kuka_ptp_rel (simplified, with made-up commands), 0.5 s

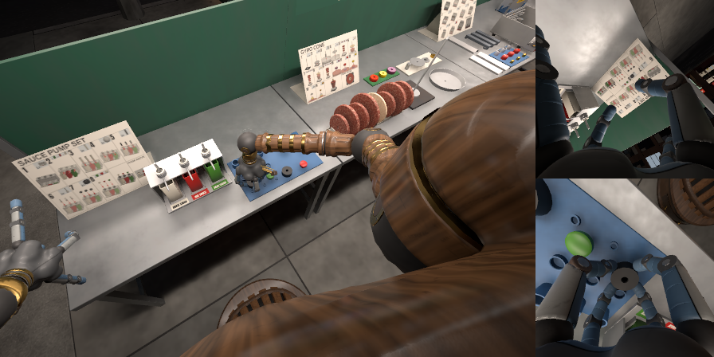R joints 54 54 -109 90 52 -75 -34, 611 -232 832, 0 0 -100, 14 99 0, 47, tips 0 -33 180, 34 0 179, 0 34 180, -35 0 179. L joints 100 77 -125 133 9 -46 -23, 570 440 1082, 75 2 -66, -3 100 0, 57, tips 0 39 179, 146 0 158, 0 -38 179, -145 0 158. Torso joints 545. Base. Camera 95 -31 1773, 45 -25 -86, -48 -88 0

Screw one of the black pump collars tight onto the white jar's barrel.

R: PTP_REL {A1 -0.21, A2 4.51, A3 3.56, A4 8.23, A5 3.79, A6 -6.67, A7 3.99}
R: GRIP(30.3)
R: SET_thumb({thumb_x 0.0, thumb_y 10.1, thumb_z -4.0})
R: SET_index({index_x -12.4, index_y -0.1, index_z -6.1})
R: SET_middle({middle_x 0.0, middle_y -14.0, middle_z -5.9})
R: SET_ring({ring_x 11.6, ring_y 0.0, ring_z -5.6})
L: PTP_REL {A1 -0.01, A2 0.10, A3 0.07, A4 0.07, A5 0.11, A6 -0.02, A7 0.01}
L: GRIP(57.7)
SET_torso({t1 -0.9})
